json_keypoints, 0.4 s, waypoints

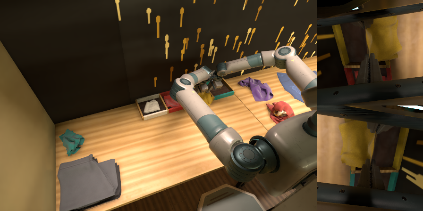R 764 -107 82, 30 6 -95, 95 -5 30, 3. L 767 -13 88, 30 -6 -95, -95 5 -30, 3. Base. Camera -116 633 1097, 63 -25 -73, -37 -93 -1
{"right": {"points": [727.6, -113.4, 196.3, 752.6, -106.1, 78.6, 774.6, -107.2, 85.5]}, "left": {"points": [730.9, -6.1, 202.7, 756.1, -12.9, 85.1, 777.6, -13.9, 91.9]}, "base": [0.0, 0.0, 0.000]}

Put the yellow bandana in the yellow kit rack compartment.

{"right": {"points": [760.7, -115.2, 169.2, 790.4, -107.8, 52.7, 809.3, -108.8, 59.1]}, "left": {"points": [765.3, -8.1, 175.2, 793.8, -14.8, 58.4, 812.7, -15.7, 64.8]}, "base": [0.0, -0.1, 0.000]}
